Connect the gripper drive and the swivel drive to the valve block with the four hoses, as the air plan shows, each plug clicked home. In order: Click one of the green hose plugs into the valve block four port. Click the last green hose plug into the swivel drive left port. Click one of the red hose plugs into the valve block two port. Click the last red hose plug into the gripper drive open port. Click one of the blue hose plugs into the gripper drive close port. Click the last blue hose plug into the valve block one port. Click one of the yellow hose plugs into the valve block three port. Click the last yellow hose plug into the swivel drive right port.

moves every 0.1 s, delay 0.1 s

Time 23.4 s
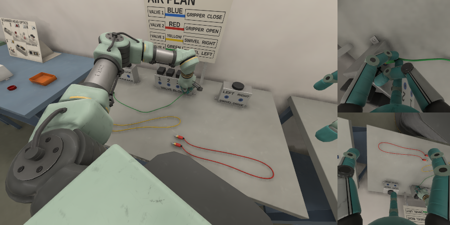C550 R574537280500600500420500560142t500418647i571541647m429541647e618505232 L525619393510594532469533411018t500472602i508507643m490507644e453545357 E536549

L496500488
L497500491i488497496m512497496
L498499493i487501494m512501495
Lt500500498i487505492m513505493
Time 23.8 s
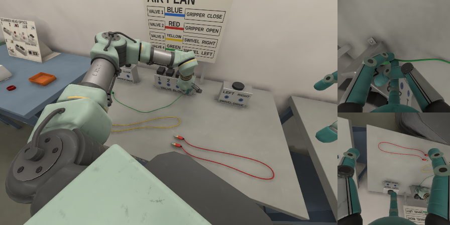C550 R574537279500600500420500560142t500418647i571541647m429541647e617505231 L524619389511594533469534411016t500472603i508496647m490496647e451544356 E536549

hold
L499499497
hold
Li508495500m492495500
Lt500500501m492495499
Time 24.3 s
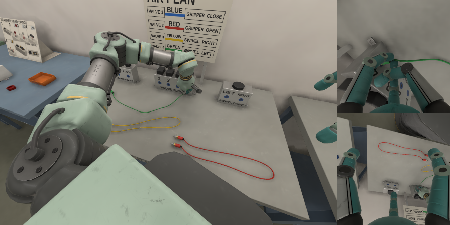C550 R574537279500600500420500560142t500418647i571541647m429541647e617505231 L523619389511594533470534411017t500472600i509496646m489495647e450544355 E536549

Li508495499m492496499
Lt500500502i508495500m494497500
Li503498500m499499500
Li500499501
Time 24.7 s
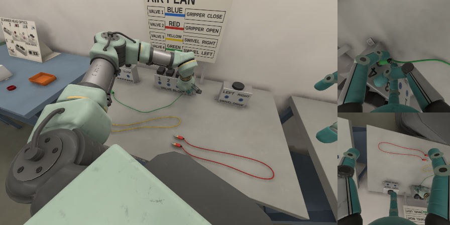C550 R574537279500600500420500560142t500418647i571541647m429541647e617505231 L523619389511594532470534411031t500472602i518490646m481490646e450544356 E536549

Lm502500500
hold
hold
hold
L499495498
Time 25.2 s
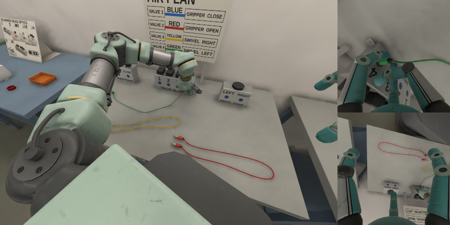C550 R574537279500600500420500560142t500418647i571541647m429541647e617505231 L523619389511594532470534411029t500472603i517491646m483490646e450544356 E536549

L499491496
L497484490
L494478483
L487473478500499500500
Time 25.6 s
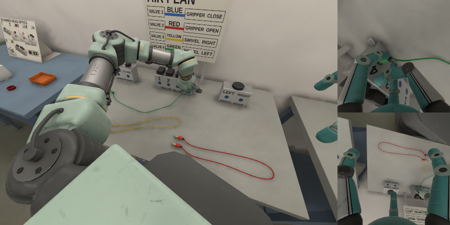C550 R574537279500600500420500560142t500418647i571541647m429541647e617505231 L523615387511594533470534411029t500471603i517491646m483490646e449542355 E536549

L478473475500497500500
L467476479500493500500
L456483485500489500500
L445491496500485500500
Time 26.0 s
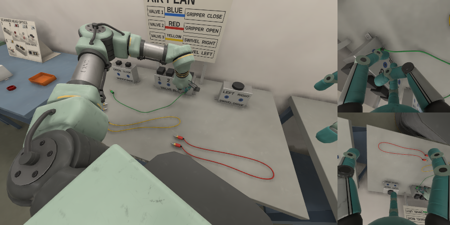C550 R574537279500600500420500560142t500418647i571541647m429541647e617505231 L514608381509594533475535410029t500472603i517491646m483490646e440538354 E536549

L438497505500482500500
L434500511500480500500
L433501513500479500500
L432500514500479500500
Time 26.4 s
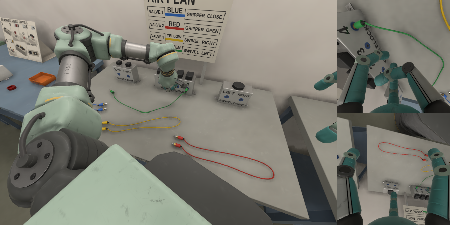C550 R574537279500600500420500560142t500418647i571541647m429541647e618505231 L494608383503594535494535406029t500471603i517491646m483490646e424539349 E536549

L432499514500479500500
L432499514500479501500
L432499514500479501500
L432499515500479501500
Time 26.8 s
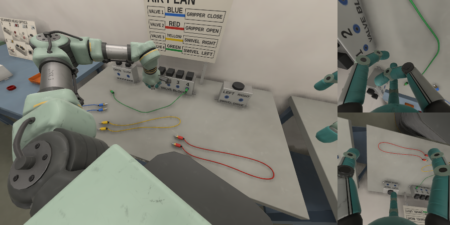C550 R574537279500600500420500560142t500418647i571541647m429541647e618505231 L472608388495594534515534407029t500472603i517491646m483490646e411542342 E536549

L431499515500479500500
L431498515500479500500
L432498515500479500500
L432499515500479501500
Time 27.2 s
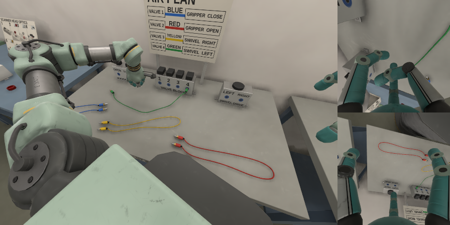C550 R574537279500600500420500560142t500418647i571541647m429541647e618505231 L450608393488594532536534413029t500472603i517491646m483490646e400546335 E536549

L432501515500480501500
L432503515500480501500
L433506515500480500500
L437511514500481500500
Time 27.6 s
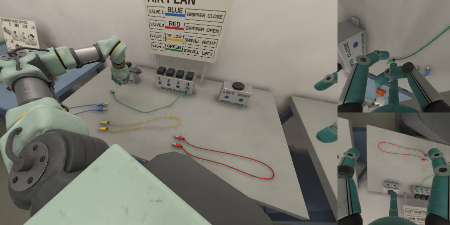C550 R574537279500600500420500560142t500418647i571541647m429541647e618505231 L429609399481594528554534423029t500472603i517491646m483490646e393549329 E536549

L443515512501482501500
L455518510501486501500
L466520507501490501500
L480518504500494500500
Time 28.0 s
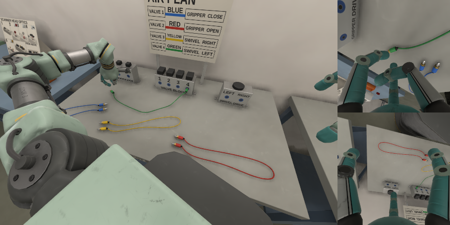C550 R574537279500600500420500560142t500418647i571541647m429541647e618505231 L414614402476594524566534433029t500472603i517491646m483490646e392551328 E536549

L490515501
hold
L499504498
L500500498
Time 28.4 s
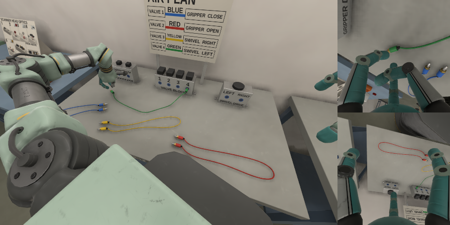C550 R574537279500600500420500560142t500418647i571541647m429541647e618505231 L410619403475594523568534435029t500472603i517491646m483490646e392551328 E536549

hold
hold
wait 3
L500497499
hold
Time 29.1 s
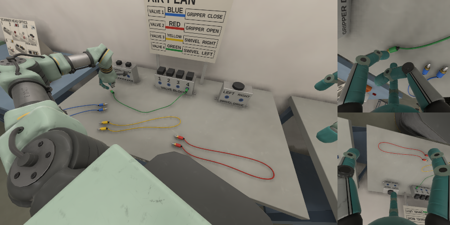C550 R574537279500600500420500560142t500418647i571541647m429541647e618505231 L410620403475594523568534435029t500471603i517491646m483490646e392552328 E536549

hold
hold
L501503499
L501509499
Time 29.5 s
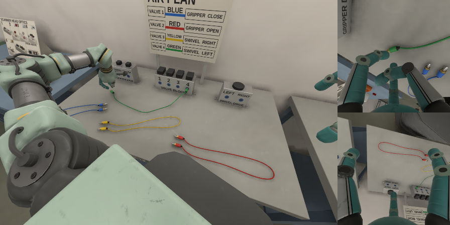C550 R574537279500600500420500560142t500418647i571541647m429541647e618505231 L410620403476594523568534435029t500472603i517491646m483490646e392552328 E536549

L500516498
L500520498501501500500
L499520498
L500517499
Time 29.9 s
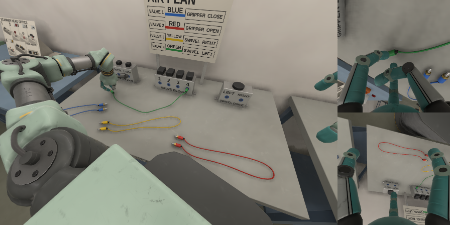C550 R574537279500600500420500560142t500418647i571541647m429541647e618505231 L410625403475594524568534435029t500471603i517491646m483490646e392552328 E536549

L500513499
L501509499
hold
hold
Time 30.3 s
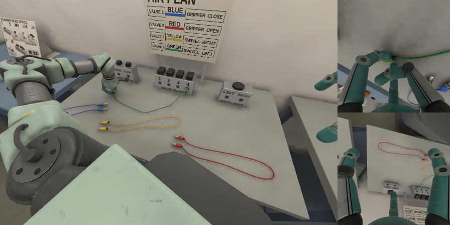C550 R574537279500600500420500560142t500418647i571541647m429541647e618505231 L410630403476594524568534435029t500472603i517491646m483490646e393553329 E536549

hold
hold
Li487507496m513507496
Li484509491m516509491
Li484509490m516509490
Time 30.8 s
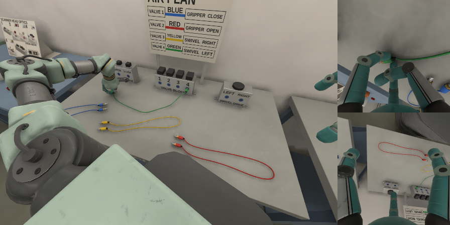C550 R574537279500600500420500560142t500418647i571541647m429541647e618505231 L410630403476594524568534435020t500472603i512495645m488495645e393553329 E536549

Li483507490m516508490
Li483503491m517504491
hold
Lt500500498
hold
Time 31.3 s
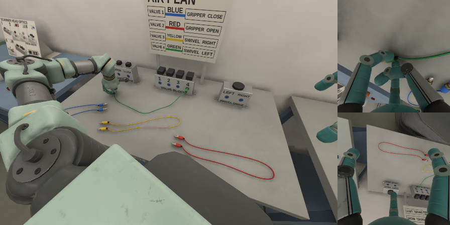C550 R574537279500600500420500560142t500418647i571541647m429541647e618505231 L410630403476594524568534435019t500472601i512499643m488498644e393553329 E536549

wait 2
L502498497
L504498495
L508498491
L511497487
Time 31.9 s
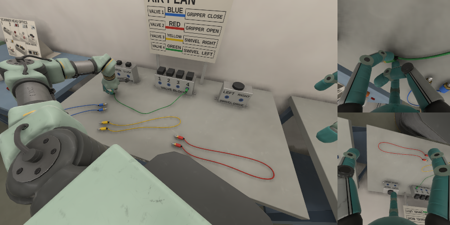C550 R574537279500600500420500560142t500418647i571541647m429541647e618505231 L411630402476594524567534435019t500472601i512499643m488498644e393553329 E536549

L514495485
L515491484
L515486485
L515479487500501501500
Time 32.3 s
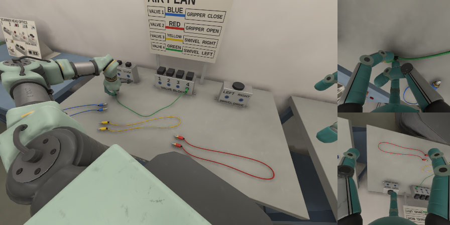C550 R574537279500600500420500560142t500418647i571541647m429541647e618505231 L416628398476594524567534435018t500472601i512499643m488498644e392553327 E536549

L520474488500503500500
L528471488500505500500
L541472485500508500500
L553474483500511500500
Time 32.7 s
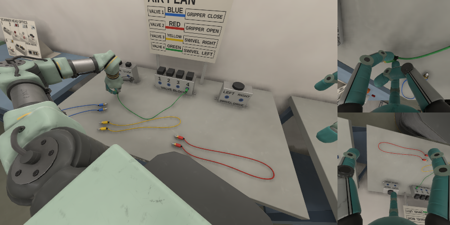C550 R574537279500600500420500560142t500418647i571541647m429541647e618505231 L423620394477594525565534432018t500472601i512499643m488498644e391552327 E536549

L562478480499513501500
Re500500500 L568480478499514500500e524486523
L570484477499515500500
L571487477500515500500
